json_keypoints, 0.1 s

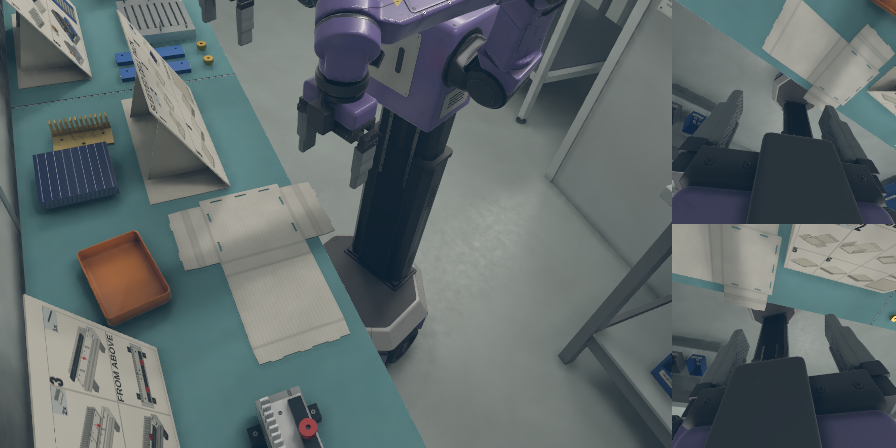R 389 -172 1277, 0 0 -100, 0 -100 0, 94. L 513 219 1281, 0 0 -100, 0 -100 0, 94. Base. Camera 984 593 1820, -53 -39 -75, -68 73 10
{"right": {"points": [389.2, -171.7, 1397.5, 389.1, -114.5, 1277.6, 389.2, -228.5, 1277.4]}, "left": {"points": [512.9, 218.8, 1400.5, 512.7, 161.9, 1280.5, 512.7, 275.9, 1280.6]}, "base": [0.0, 0.0, 0.000]}

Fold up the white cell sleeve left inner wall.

{"right": {"points": [387.9, -171.3, 1397.9, 388.0, -114.1, 1278.0, 388.0, -228.1, 1277.9]}, "left": {"points": [511.5, 219.3, 1401.2, 511.5, 162.3, 1281.2, 511.4, 276.3, 1281.1]}, "base": [0.0, 0.0, -0.087]}
